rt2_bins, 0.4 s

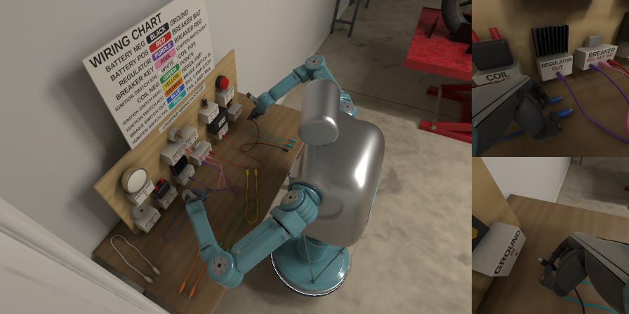R 557 -300 859, 53 37 -76, -8 -87 -48, 1, tips 19 35 106, 18 57 108, 7 45 65. L 552 227 829, 0 -58 -82, -100 0 0, 11, tips 18 -29 106, 18 -65 107, 6 -44 74. Base. Camera 15 678 1927, 35 -52 -78, -87 -49 -6

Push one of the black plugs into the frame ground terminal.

0 155 127 123 131 127 142 255 128 130 127 129 126 127 128 128 127 128 128 128 128 128 128 228 128 128 128 128 128 128 128 128 128 128 128 128
